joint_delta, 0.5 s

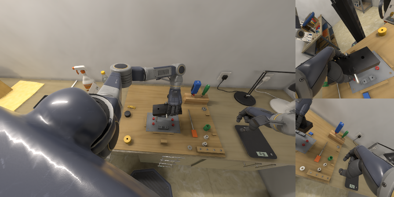R joints 34 53 -49 102 46 -93 7, 519 -127 326, 0 0 -100, 86 50 0, 17, tips 15 24 125, 15 69 126, 6 43 74, -10 40 66, -22 40 59. L joints 34 77 -93 59 112 -100 -117, 472 195 207, -1 3 -100, 80 59 1, 67, tips 15 -7 125, 20 -91 128, 4 -88 126, -12 -89 122, -28 -91 109. Torso joints 672. Base. Head 40 50. Camera 94 50 759, 49 41 -77, 64 -76 0

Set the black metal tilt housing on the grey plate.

R501499500500500500499499t500500500i500500500m500500500r500500500l500500500 L510479497498488511480485t500462493i499508501m501517497r500504500l501502501 B500500500
